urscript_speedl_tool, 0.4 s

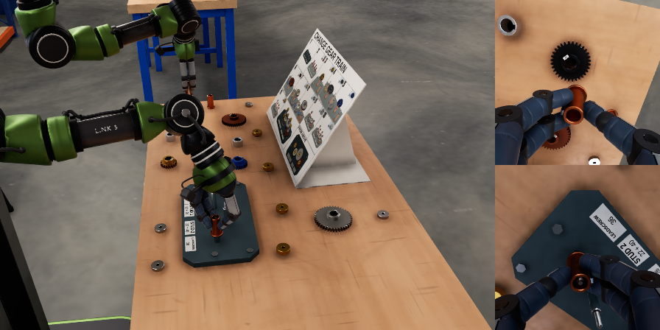R -77 629 784, -3 100 6, -84 -6 54, 7, tips 0 -13 144, 12 10 146, -12 11 146. L -190 578 1371, 0 100 0, -21 0 98, 6, tips 0 12 145, 12 -13 146, -12 -10 146. Base. Camera 698, -1 53 85, 100 2 0

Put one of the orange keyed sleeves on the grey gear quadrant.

speedl(in_tool([-0.001, -0.001, 0.023, 0.00, 0.00, 0.00]), a=5) # right
rq_move(255) # right
set_thumb([0.000, 0.000, 0.000]) # right
set_index([0.000, 0.000, 0.000]) # right
set_middle([0.000, 0.000, 0.000]) # right
speedl(in_tool([0.000, 0.000, 0.000, 0.00, 0.00, 0.00]), a=5) # left
rq_move(255) # left
set_thumb([0.000, 0.000, 0.000]) # left
set_index([0.000, 0.000, 0.000]) # left
set_middle([0.000, 0.000, 0.000]) # left
set_base([0.000, 0.000, 0.000])
